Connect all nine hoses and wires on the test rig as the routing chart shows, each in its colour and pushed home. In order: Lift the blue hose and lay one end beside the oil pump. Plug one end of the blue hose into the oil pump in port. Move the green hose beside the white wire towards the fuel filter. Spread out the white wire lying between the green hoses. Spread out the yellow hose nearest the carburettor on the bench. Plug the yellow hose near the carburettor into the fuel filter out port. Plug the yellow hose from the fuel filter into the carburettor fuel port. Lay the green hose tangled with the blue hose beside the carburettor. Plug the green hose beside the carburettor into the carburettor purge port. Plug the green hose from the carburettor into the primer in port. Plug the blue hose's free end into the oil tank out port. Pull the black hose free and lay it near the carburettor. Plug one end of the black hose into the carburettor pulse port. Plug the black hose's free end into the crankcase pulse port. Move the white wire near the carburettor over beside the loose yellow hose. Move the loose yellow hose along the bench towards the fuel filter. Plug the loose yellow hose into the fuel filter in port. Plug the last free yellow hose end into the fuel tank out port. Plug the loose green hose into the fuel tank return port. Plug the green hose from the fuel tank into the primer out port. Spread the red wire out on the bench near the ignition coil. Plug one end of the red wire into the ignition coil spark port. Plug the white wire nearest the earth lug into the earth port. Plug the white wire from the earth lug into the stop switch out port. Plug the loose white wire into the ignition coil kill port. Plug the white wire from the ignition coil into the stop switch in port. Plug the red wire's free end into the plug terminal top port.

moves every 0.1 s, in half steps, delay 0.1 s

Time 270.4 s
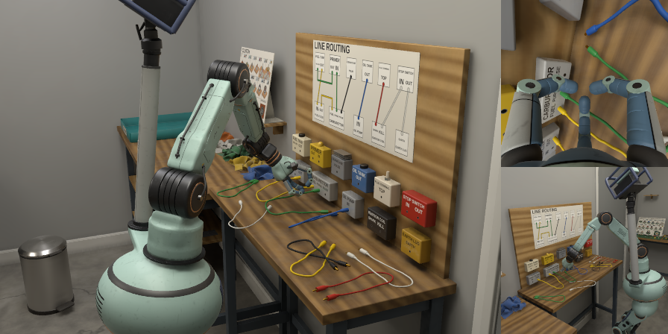C518 R543662693568573500427568502019t500481631i514508631m485509631e481555635

R503508488497512503500
Rt500499501
Ri501501500
hold
hold
R515508495500498500500
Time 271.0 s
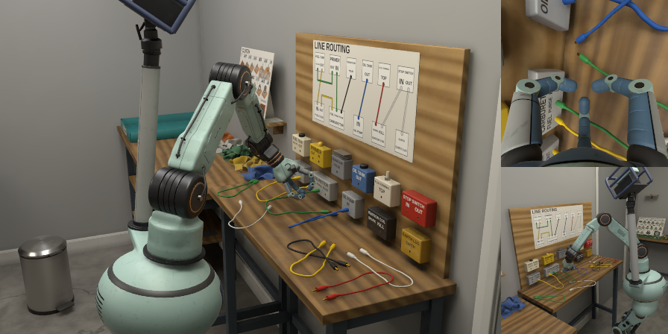C518 R544665690565576492425565509025t500479633i517510633m482510633e483557636

R534516487500496500500
R552524480500494500500
R563532476500492500500
R559540477500492500500
R548542481500492498500
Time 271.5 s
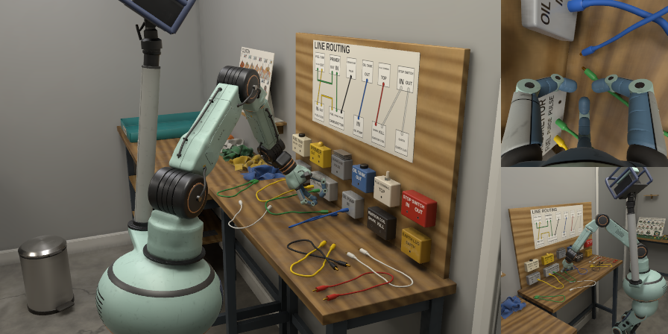C518 R554670686565576494424565506025t500479633i518510632m482510633e488559635

R527536490
R509528496
R502516499
R500506500
R500500500
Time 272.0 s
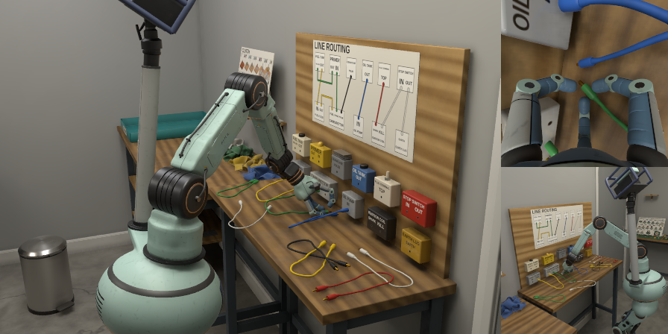C518 R561678684566575497425566503025t500479633i518510632m482510633e494564637

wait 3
R498502501
R496506501
R494506501500502500500
R494508501
Rm500502500
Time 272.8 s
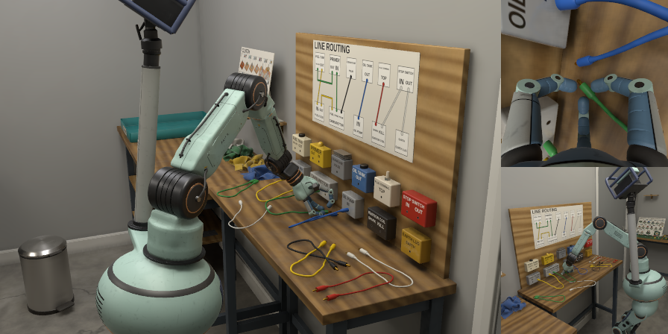C518 R560679684566575496425566504024t500479633i518509632m482508632e493565637

R498506501i500503501m500503500
Rt500506500i496500501m505501501
Rm505500501
Ri495500501
Rt500504500i495499500m505499500
R500506500500500500500t500504500i495499500m505499500
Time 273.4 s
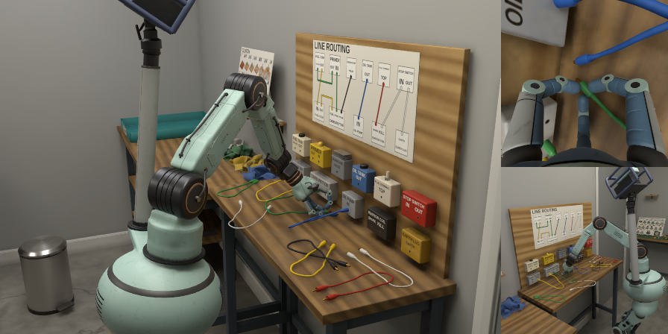C518 R560679684566575496425566504015t500485633i515506633m486506633e493565637

Rt500501499i497500499m503500499
Rt500503497i494499496m506499496
R502504500t500505496i490497493m510497493
Rt500507495i488496491m512496491
Ri488496492
